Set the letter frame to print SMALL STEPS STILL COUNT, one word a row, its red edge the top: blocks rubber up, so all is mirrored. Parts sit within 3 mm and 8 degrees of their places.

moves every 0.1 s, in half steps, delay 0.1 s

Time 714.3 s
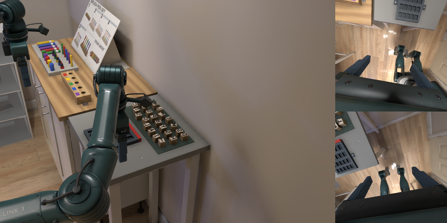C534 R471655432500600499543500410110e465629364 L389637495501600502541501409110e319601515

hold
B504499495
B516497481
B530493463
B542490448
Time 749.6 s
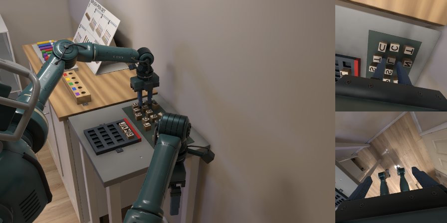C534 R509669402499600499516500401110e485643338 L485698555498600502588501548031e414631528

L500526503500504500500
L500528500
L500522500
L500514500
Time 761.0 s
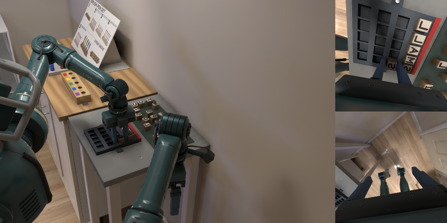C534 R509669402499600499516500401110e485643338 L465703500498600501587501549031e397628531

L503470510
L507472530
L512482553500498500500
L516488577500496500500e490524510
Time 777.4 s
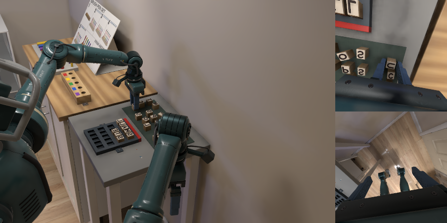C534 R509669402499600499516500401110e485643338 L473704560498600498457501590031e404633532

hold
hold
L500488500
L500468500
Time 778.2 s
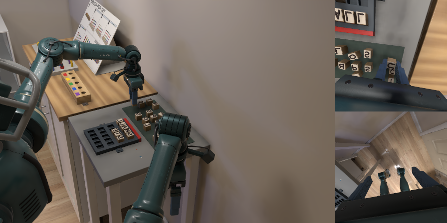C534 R509669402499600499516500401110e485643338 L470694556499600499466501594023e396631532

L451494415498564501500e432542515
L450498408500568503500e441542511
L450502408500570503500e448518500
L447502410498570501500e451494491
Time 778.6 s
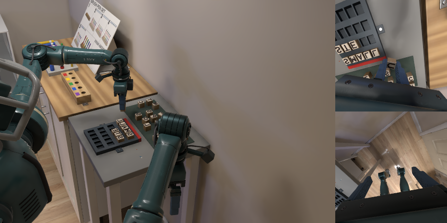C534 R509669402499600499516500401110e485643338 L461693536499600500514500599023e382638534

L447502410498568501500e453480487
L446502408498568501500
L447500413498568501500
L447498417500570503500
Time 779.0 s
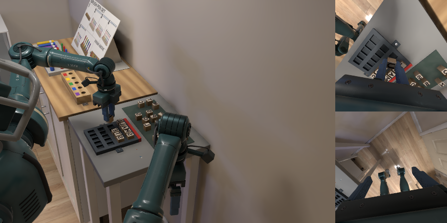C534 R509669402499600499516500401110e485643338 L450693516499600501562500579023e373634531

L457502430500558503500
L470512452498540501500
L483518473498522501500
L495522489498508501500
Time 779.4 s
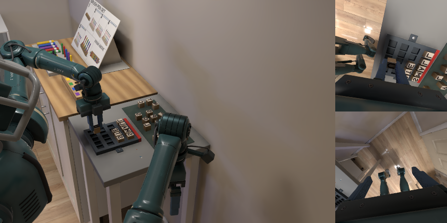C534 R509669402499600499516500401110e485643338 L442694503499600502585500552023e370633529

L499520496
hold
hold
hold
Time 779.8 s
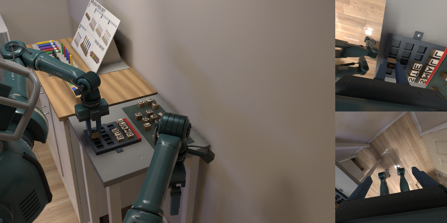C534 R509669402499600499516500401110e485643338 L441698501498600501587501549023e370634530

L501508502
L501516502
L501518502
L500514500
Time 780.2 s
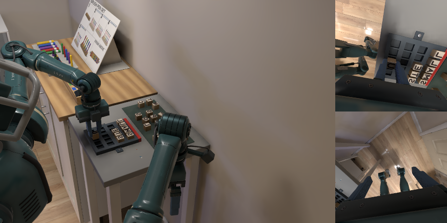C534 R509669402499600499516500401110e485643338 L441700501498600501587501549023e371634530

L500512500
L500514500
L500510500
L500506500
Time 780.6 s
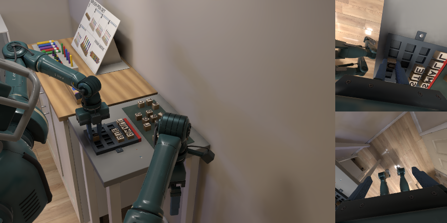C534 R509669402499600499516500401110e485643338 L441702501498600501587501549023e371634530

hold
hold
L501502502500500500514
L501502502500500500508
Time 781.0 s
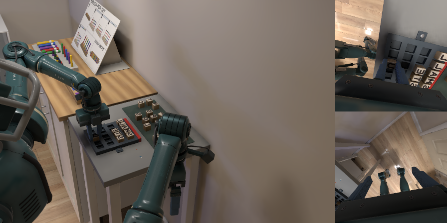C534 R509669402499600499516500401110e485643338 L441703501498600501587501549028e372635530

L500500500
hold
L500492500
L500478500
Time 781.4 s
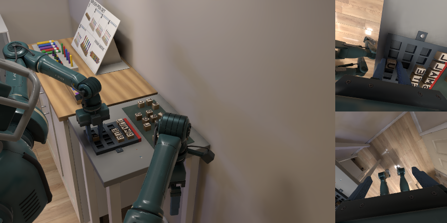C534 R509669402499600499516500401110e485643338 L441703501498600501587501549031e372635530

L509472509
L524474522
L544482540
L565490559
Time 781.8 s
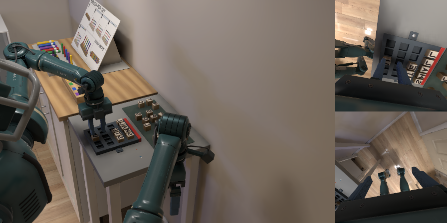C534 R509669402499600499516500401110e485643338 L446697506498600501587501549031e374637532

L567496562
L556500551
L543500543502500499500e561636513
L542502541e564624500
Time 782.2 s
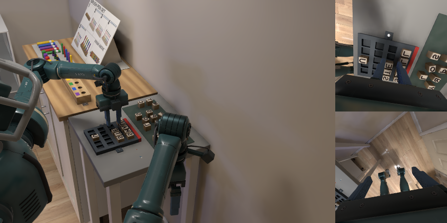C534 R509669402499600499516500401110e485643338 L459696518498600501587501549031e387661537

L555502549e571578493
L571502560e575542490
L576502568e576518489
L576502571e572496490
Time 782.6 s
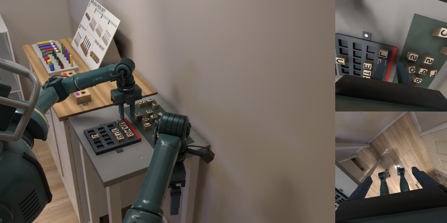C534 R509669402499600499516500401110e485643338 L471697529498600500587501549031e399672536

L576500571502500499500e569480490
L573498566e565474487
L556500551e551478488
L538504532e533486491
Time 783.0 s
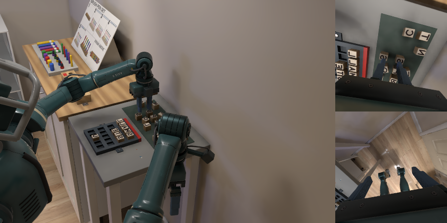C534 R509669402499600499516499401110e485643338 L486697543498600500587502549031e415670533

L519506516
L505506506
L501504502
hold
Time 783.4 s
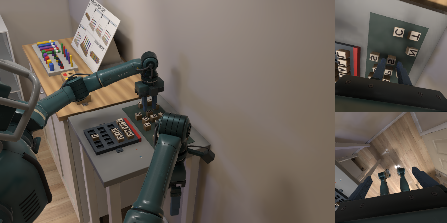C534 R509669402499600499516500401110e485643338 L490698546498600501587501549031e419668532

hold
L500512500
L500524500
L500526500
L501522502
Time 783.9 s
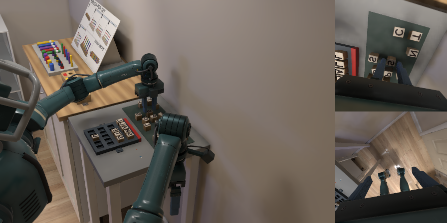C534 R509669402499600499516500401110e485643338 L490702546498600501587501549031e418669532

hold
L500504500
L500500500
hold
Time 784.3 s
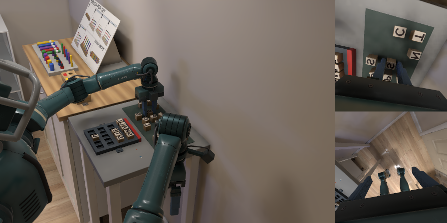C534 R509669402499600499516500401110e485643338 L490704546499600501587501549031e418670532

L500500500500502500483
hold
L500500500500500500500
hold
L500496500
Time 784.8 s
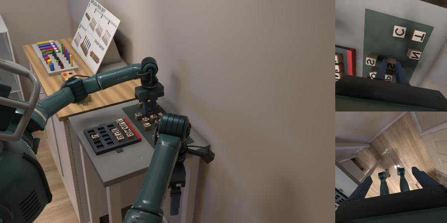C534 R509669402499600499516500401110e485643338 L490704546499600501587501549023e418670532

L500478500
L499458498
L482452488e487480507
L461458477e462478515
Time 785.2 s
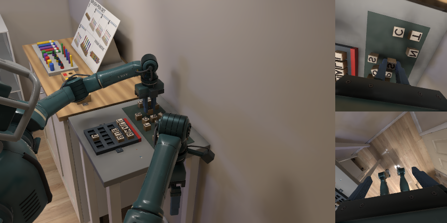C534 R509669402499600499516500401110e485643338 L490699546499600501587501549023e419668532

L436474460e431486520
L418490445e414488521
L409494440e404476518
L407494439
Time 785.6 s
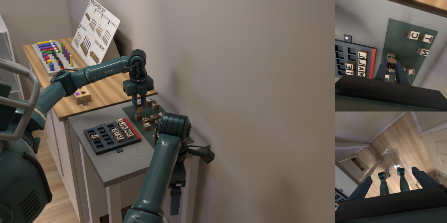C534 R509669402499600499516500401110e485643338 L477693538499600502587500549023e405665536

L408498441
L414502446
L437510461
L462516475
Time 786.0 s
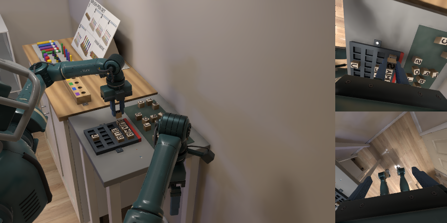C534 R509669402499600499516500401110e485643338 L458693525499600502587500549023e384657537

L483520487
L495522496
L498514501
hold
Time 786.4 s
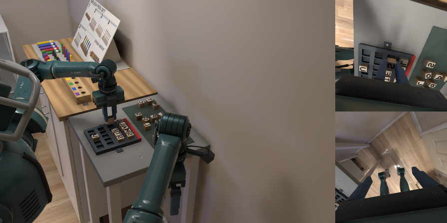C534 R509669402499600499516500401110e485643338 L453697522499600501587501549023e378654536

L500500500
hold
L500502500
L500510500
L500520500500498500500
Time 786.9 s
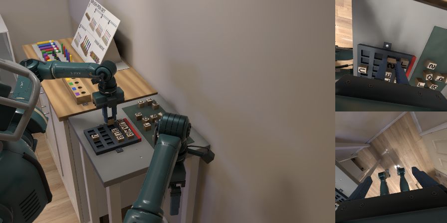C534 R509669402499600499516500401110e485643338 L453698522499600501587501549023e378653536

L499520498
L499516498
L500514500
L500516500
